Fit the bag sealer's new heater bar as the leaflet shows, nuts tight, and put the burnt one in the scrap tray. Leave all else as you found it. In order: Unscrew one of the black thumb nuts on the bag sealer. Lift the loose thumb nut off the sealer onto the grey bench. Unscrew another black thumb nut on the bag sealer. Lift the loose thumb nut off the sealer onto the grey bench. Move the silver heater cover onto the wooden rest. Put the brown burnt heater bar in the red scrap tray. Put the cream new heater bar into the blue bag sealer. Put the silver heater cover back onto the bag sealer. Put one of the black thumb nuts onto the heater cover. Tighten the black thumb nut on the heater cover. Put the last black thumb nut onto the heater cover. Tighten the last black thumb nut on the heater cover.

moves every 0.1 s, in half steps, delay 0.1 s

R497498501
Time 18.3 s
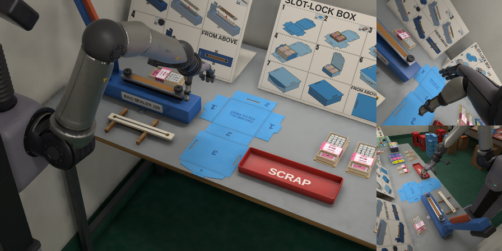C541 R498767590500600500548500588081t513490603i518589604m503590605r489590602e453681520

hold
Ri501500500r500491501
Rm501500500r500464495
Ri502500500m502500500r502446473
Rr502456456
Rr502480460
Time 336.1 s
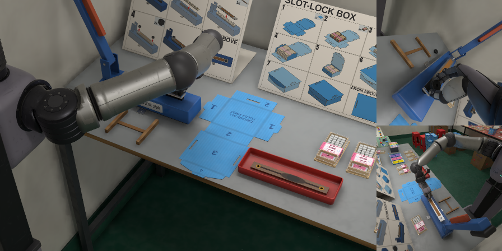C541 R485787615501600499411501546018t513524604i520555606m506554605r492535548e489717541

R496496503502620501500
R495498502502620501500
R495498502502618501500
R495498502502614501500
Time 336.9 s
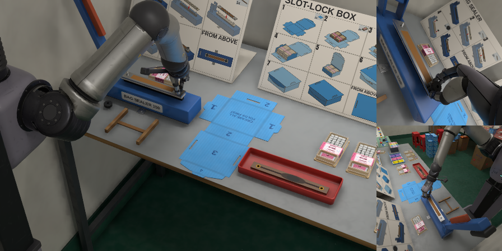C541 R484787615499600499530501595017t509523604i521553605m505554605r492537547e462682554

R500496500502580496500
R497496501502558496500
R496496503501532498500
hold
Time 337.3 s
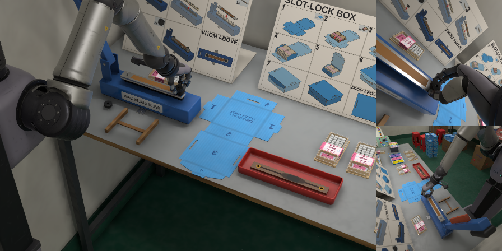C541 R484787615500600500565500576018t513523604i521553606m505554605r492537546e445682565

hold
hold
Rt503519494i498490497m500493497
Rt501508498i499496499m500497499
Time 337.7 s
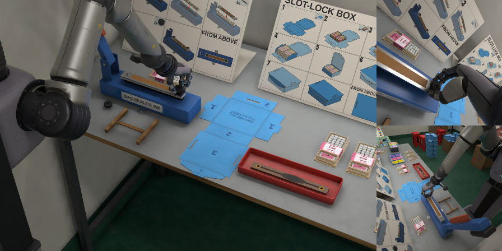C541 R484787615500600500570500572018t513523604i521553606m505554605r492537546e442682566

Rt500499500i500501500m500501500
Rt500498500i500502500m500502500
Rt500498500i500503500m500503500
Rt501497500i500504500m500504500
Rt501494500i500508500m500507500r500499503
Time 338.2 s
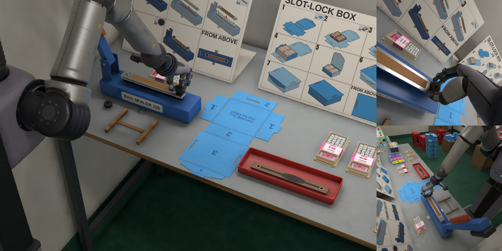C541 R484787616500600500569500572024t512520604i521556606m505556605r492537546e442682566

Rm500506500r500499504
Rt500498500i499505500r500499504
Rr500499505
R498498499500498500500i499500500r500499504
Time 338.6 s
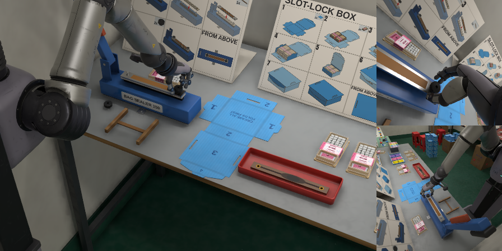C541 R484787616500600500569500572035t513515604i521563606m505562605r492536550e442682566

R498498499500480500500r500499504
R499498497500454500500
R499500497500426500500
R499500497499408502500
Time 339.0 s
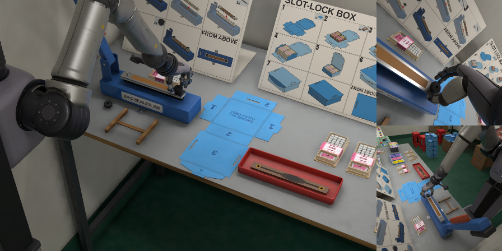C541 R484787616500600500562500578035t513516604i520563606m505563605r492534555e447681564

R497498501499394502500
R496498503502384501500
R499496502503378499500e668644354
R510494498504374497500
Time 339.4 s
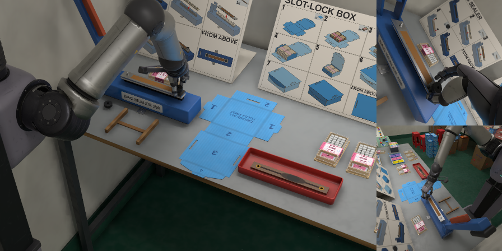C541 R483788616499600498510502599035t513516604i520563606m505563605r492534555e475687545

R513494495503370499500
R510494494502368501500i501498499
R504496495502366501500
R498496499501366503500
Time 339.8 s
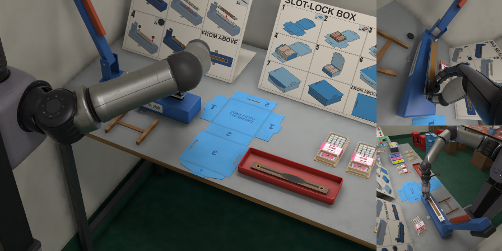C541 R484787616501600499441501581035t513516604i520563606m505563605r492534555e491712533

R496498500501368503500
R494496499501374503500
R495498497500380500500
R495496497500388500500
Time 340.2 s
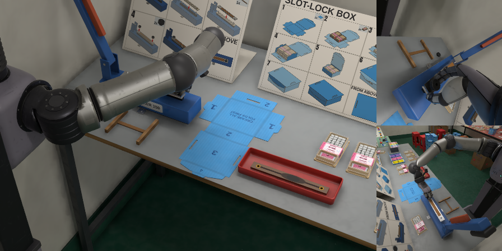C541 R485787615500600500402500519035t513516604i520563605m505563605r492534555e486721548

R494496499498398499500
R494496499498408499500
R496498500498434499500
hold
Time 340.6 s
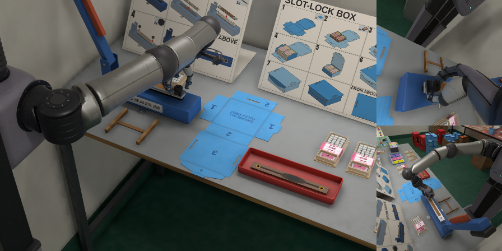C541 R485787615499600501409499460035t513516604i520563605m505563605r492534555e474727563

hold
hold
hold
hold
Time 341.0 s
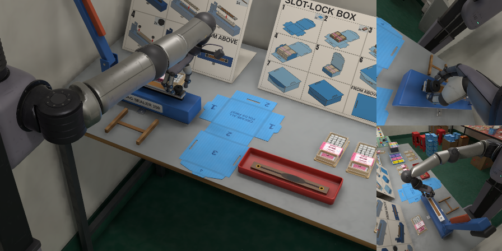C541 R485787615499600500416499446035t513516604i520563605m505563605r492534555e470729567

Rt500507500i500494500m501493500
Rt500512500i500489500m501488500
Ri500489500
Rt500504499i499499500m500499499
R498498499t501510497i499497499m499496497r500500498
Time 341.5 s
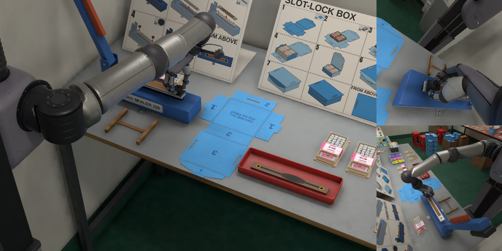C541 R484787615499600500416499445021t513522605i521556606m506556606r492534555e469729567

Rt502519493i498493497m499492495
Rt502520493i499491497m499490496r500500498
Rt502521493i498489497m500488496r500500498
R496496498501508498500r500500498
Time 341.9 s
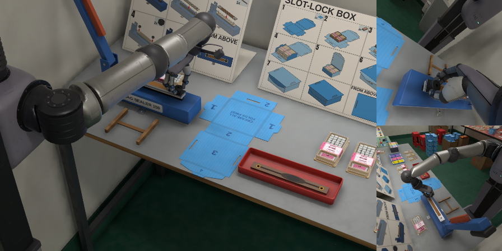C541 R485787615499600500416499446019t513525604i520556605m505556605r492534553e470729567

R496498498501530498500r500500498
R498498499501554498500r500500498
R498498499500574500500
R498498499500586500500t503521492r500500498
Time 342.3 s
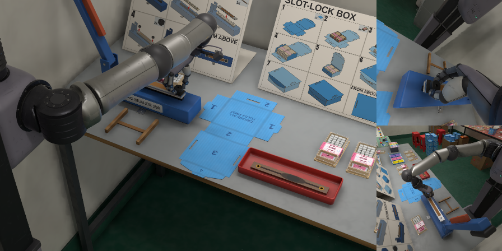C541 R484787615500600500410500457019t512524604i519556605m506555605r492534551e474727564

R498498499500596500500
R498498499502604501500r500500498e566470399
R498498499502610501500
R498498499502614501500
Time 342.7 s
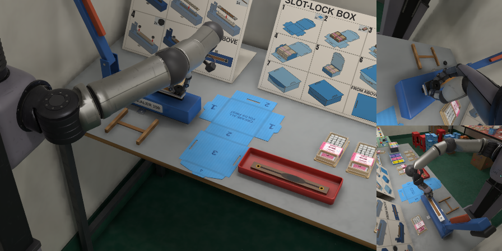C541 R484787615501600499400501507018t513524604i519556605m506555605r492534549e484721551

R498498499502618501500r500501499
R497498501502620501500
R497498501502622501500
R496498503500620500500
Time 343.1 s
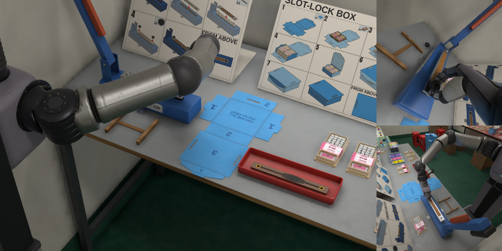C541 R485787615501600500426501567018t513524604i519556605m506555605r492535548e491715535

R494500504502618501500m499490496r499501499
R492500503502616501500
R496498500502614501500
R500498500500610500500
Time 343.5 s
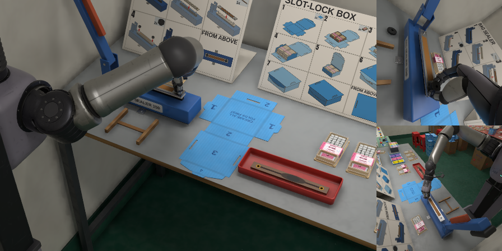C541 R484787615499600500492500600019t510523604i519554605m505554605r491536547e480691541

R503496499499604497500i500493498
R504496500500596496500
R503496499500586496500
R500496500501570498500t504521493m499490496
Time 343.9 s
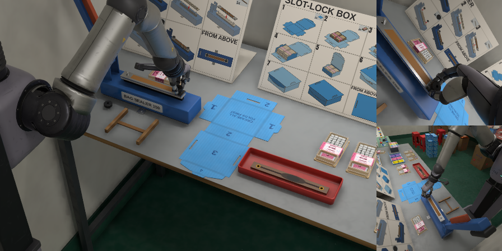C541 R484787615499600500543501590019t512523604i520554605m506555605r491536546e458681557

R499496502501544498500t502516495i499495498m499493497
hold
Ri499494498
Rt502518494i499493498m500493497
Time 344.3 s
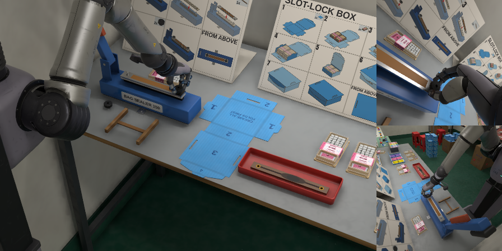C541 R484787615500600500569500572019t513523604i520555605m505555605r491536546e441682566

Rt503520493i498492497m500492497
Rt502519494i498492498
Rt501508498i499497499m500497499
Rt500499500i501501500m500501500
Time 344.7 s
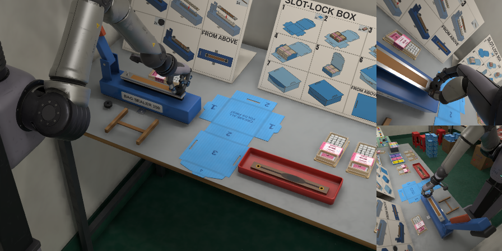C541 R484787615500600500569500572019t513523604i520555605m505554605r491536546e440682567

Rt500498500i501502500m500502500
Rt500498500i501503500m500503500
Rt500497500i500504500m500505500
Rt500495500i500505500m500506500r500499503
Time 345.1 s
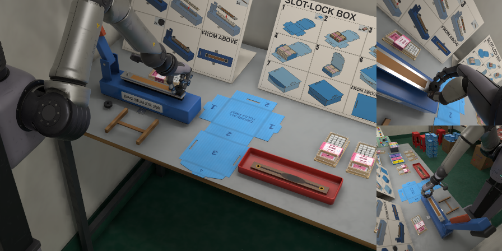C541 R485787615500600500569500572024t513520604i521557605m505556605r491536546e440682567

Ri499504500m500505500r501498505
Ri499503500r501498506
Rt500499500r500499505
R498500499500498500500m500501500r500500504
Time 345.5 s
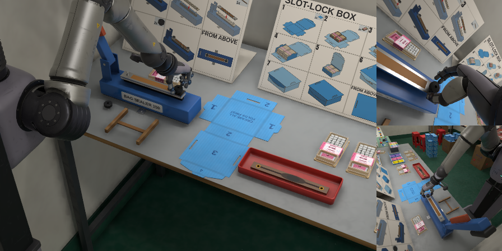C541 R485787615500600500569500572034t513515604i520562605m505562605r492534551e440682566

R498500499500480500500
R498500499500454500500
R498500499500426500500
R498500499499408502500
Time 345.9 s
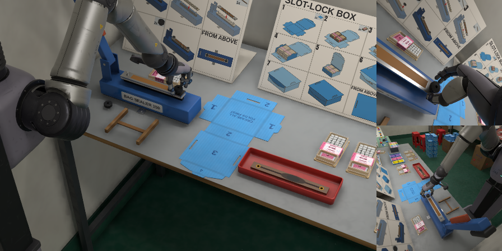C541 R484787616500600500562500579035t513515604i520563605m505563605r492534555e445681564

R498500499499398502500
R497498501500392500500
R500496500503386499500e672638350
R507494499503380499500
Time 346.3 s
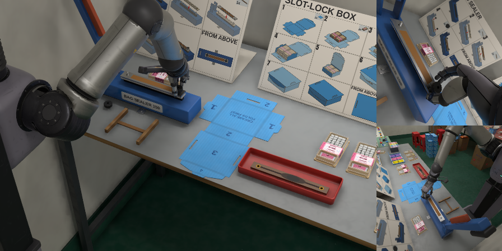C541 R483788616499600498511502599035t513515604i520563605m505563605r492534555e474687546

R512494497503372499500
R512494494502368501500
R506494496501366503500
R499496497501366503500
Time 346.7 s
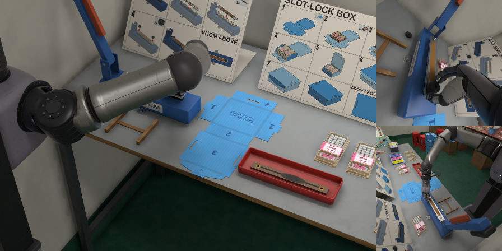C541 R485787616502600499444502583035t513515604i520563605m505563605r492534555e491712532

R494496499501368503500
R494498499501372503500
R494498499501378503500
R494498499499386502500
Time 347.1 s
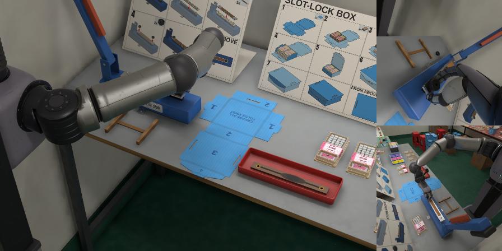C541 R485787615501600500402501522035t513515604i520563605m505563605r492534555e487721546

R494496499498396499500
R494496499499406497500
R496496498499430497500
R496498498498458499500
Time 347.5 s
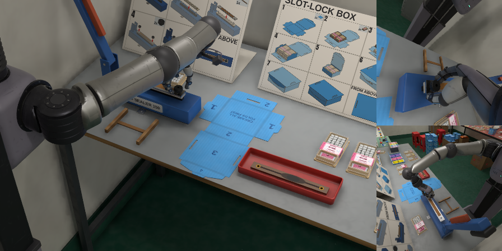C541 R485787615499600501408500462035t513515604i520563605m505563605r492534555e475727562

hold
hold
R498498499
R498498499501500498500
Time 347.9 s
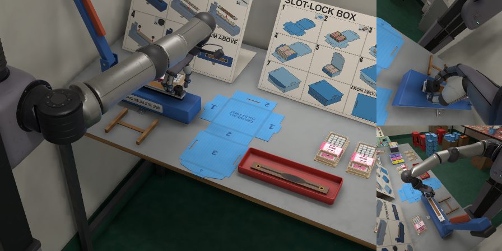C541 R484787615499600500416499445035t513515604i520563605m505563605r492534555e470729567

hold
hold
hold
Rt500505500i500496500m500495500
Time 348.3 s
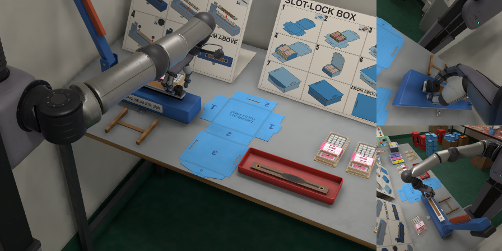C541 R485787615500600500416500445035t513515604i520563605m505563605r492534555e470729567

Rt500512500i500489500m500488500
Rt500512500
Rt500503499i500499500m500499499
Rt501508497i499498499m500498498r500500499
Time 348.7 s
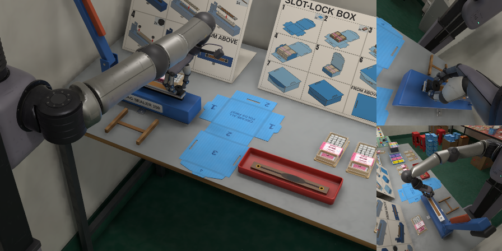C541 R484787615500600500416500445020t513523605i520556605m505556606r492534555e470729567

Rt501516494i499494498m500494496r500500498
Rt502520493i499491497m500490496
Rt501518494r500500498
R496496498500504500500t501519494i499489497m500489497r500500498
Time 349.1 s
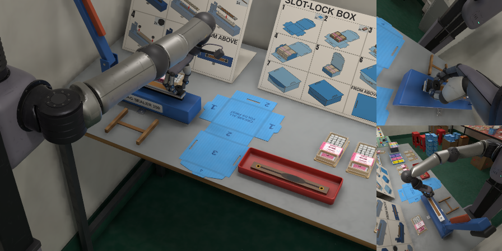C541 R485787615500600500416500445018t513525603i520556605m505556604r492534553e470729567

R496496498500524500500t501516495i499492498m500491497r500500498
R496498498500548500500t501513496i499494498m500493498r500500498
R499498497500572500500r500500498
R498498499500584500500r500500498
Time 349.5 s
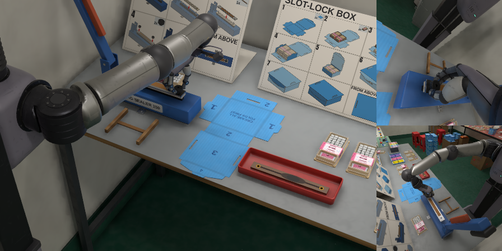C541 R484787615500600500409500459019t513524604i520555605m506556605r492534551e473727564

R498498499500594500500i499494499r500500498
R498498499500602500500t502515495i499493498m499492497r500501498e565470402
R498498499500610500500t502517494i498491498m499491496
R497498501502614501500t502519493i498490497m499490496r500501499
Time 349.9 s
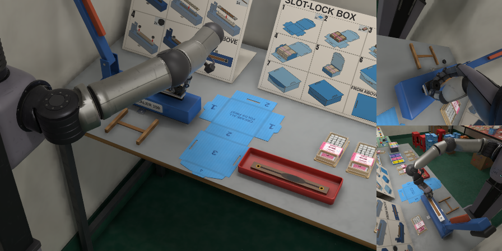C541 R485787615501600500401501512018t513525604i520556605m505556605r492535548e484722552

R497498501502618501500r500501499
R497498501502620501500
R499498502502620501500t502517495i499491498m500492497
R496500503502620501500t502519493i499490497m500491496
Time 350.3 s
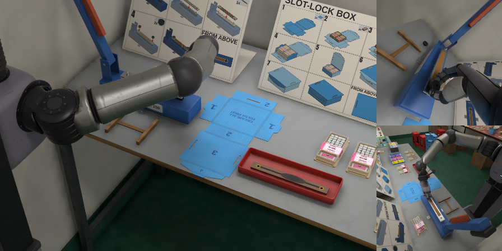C541 R484787615501600499430501571018t513525604i520556605m505555605r492536547e491716535

R494500504502618501500
R494500504502616501500i498491497m500491497
R496500503500614500500t503521493
R499498502500610500500
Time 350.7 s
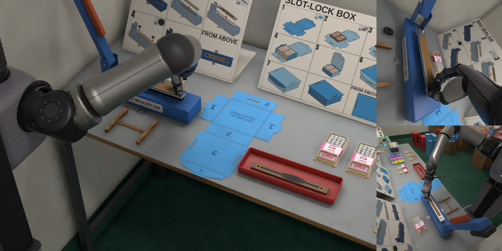C541 R484787615499600500489500599018t510523604i520553604m505555604r492536547e487699534

R502498501499604497500t507521493i499494498
R504498502502598496500
R502498501502588496500
R501498503502576496500
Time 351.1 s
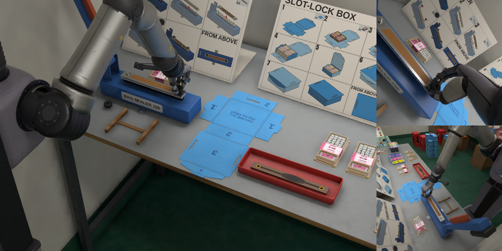C541 R484787615499600500552500586018t512524604i520555604m506555605r492536547e452681560

R498498504501550498500
Rt505519494m499492497
Rt505521493i498492498m499491497
hold
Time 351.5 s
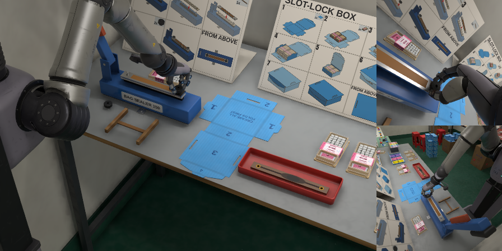C541 R484787615500600501569500572018t512524604i520554604m505555605r492536547e441682566

hold
Rt503515495i499494498m500494497
Rt501504499i500498499m500498499
Rt500499500i500501500m500501500
Rt500498500i500503500m500502500
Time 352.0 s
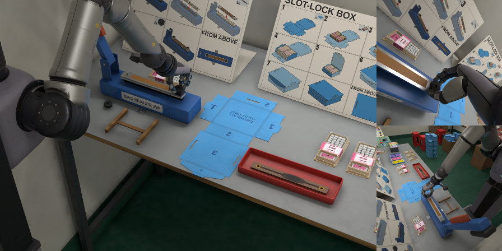C541 R484787615500600501569499572019t513523604i520555605m505555605r492536547e440682567

Rt500498500i500504500m500504500
Rt500496500i500505500m500505500
Rt501494500i500505500m500506500r500499504
hold
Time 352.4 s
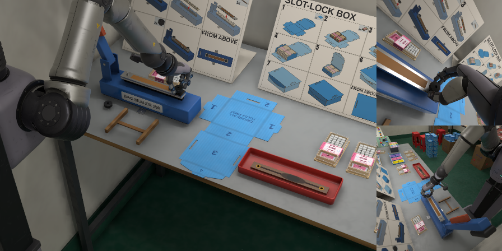C541 R484787616500600501569499572027t512519604i520559605m505559605r492536547e440682567

Rt500498500r500499504
Rr500499504
R498498499498494499500i500501500r500499504
R498500499498472499500
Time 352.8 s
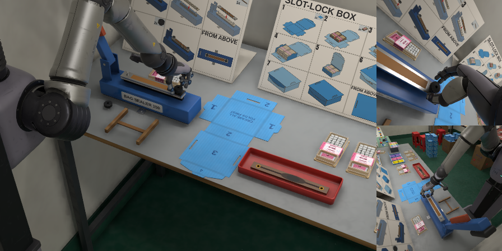C541 R484787616500600501569500572034t513515604i520562605m505563605r492535552e440682567

R500500500500446500500r500500502
R501500498499420502500r500500501
R499500497501404503500
R498498499502396501500
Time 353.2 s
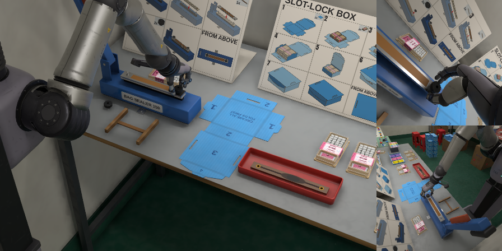C541 R484787616500600499550501587035t512515604i520563605m505563605r492534555e453681560

R497498501502394501500
R501496503503390499500e661646355
R509492500501384498500
R512492494503376499500
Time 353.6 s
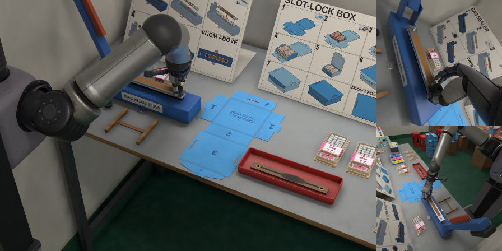C541 R483788616499600499492501600035t512515604i520563605m505563605r492534555e483695538

R510492494502370501500i500500501
R504496495504368502500
R498496499501366503500
R495498502501370503500
